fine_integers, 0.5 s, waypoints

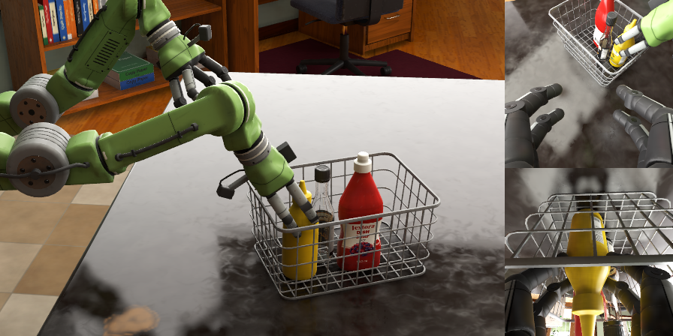R 813 -29 123, 45 20 -87, -40 92 0, 45, tips 19 -32 146, 18 29 146, -18 24 146, -18 -27 146. L 644 148 244, 60 -19 -77, -31 -95 0, 67, tips 18 42 147, 18 -41 146, -18 -41 147, -18 42 147. Camera 913 -1284 865, -13 88 -46, 99 13 -2
81341,-2869,12278,-5427,25782,1418,4499,1927,-3217,14632,1842,2882,14648,-1842,2372,14630,-1842,-2722,14606,64375,14816,24362,28311,-4490,10110,6707,1847,4166,14670,1842,-4140,14629,-1842,-4120,14670,-1842,4171,14665

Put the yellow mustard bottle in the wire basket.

81331,-2885,11890,-5434,25849,1400,5698,1949,-3935,14651,1842,3696,14666,-1842,3281,14648,-1842,-3644,14622,64420,14820,24357,28311,-4489,10109,6718,1847,4185,14671,1842,-4172,14630,-1842,-4151,14672,-1842,4175,14660
